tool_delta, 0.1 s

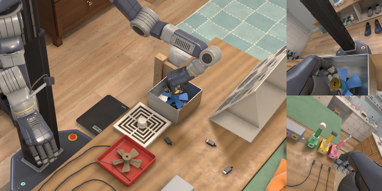R -264 1161 861, 0 100 0, 61 0 -79, 62, tips 14 8 125, 21 85 125, 4 86 125, -12 86 122, -28 88 109. L 163 1378 1321, 0 100 0, 100 0 -6, 21, tips 16 -28 124, 24 -63 125, 7 -66 125, -10 -43 56, -22 -42 51. Base. Camera 1465, 2 73 68, 100 -2 0

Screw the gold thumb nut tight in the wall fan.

R500500500500500500501t500500500i500500500m500500500r500500500 L499501499500500500485t498479493i498510497m499509497r500500500l500500500 B500500500
